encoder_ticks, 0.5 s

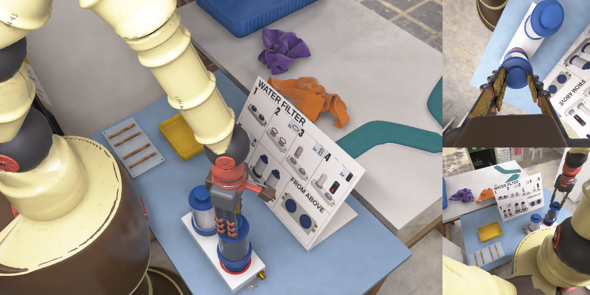R joints 25 13 23 124 0 19 -163, 387 -170 257, -1 0 -100, 67 74 -1, 42. Torso joints 409. Camera 250 -620 1134, 17 59 -79, 93 -35 -6
2338,2199,2313,3462,2043,2268,194,42,409

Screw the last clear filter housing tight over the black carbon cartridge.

2338,2211,2324,3458,2042,2248,196,33,409
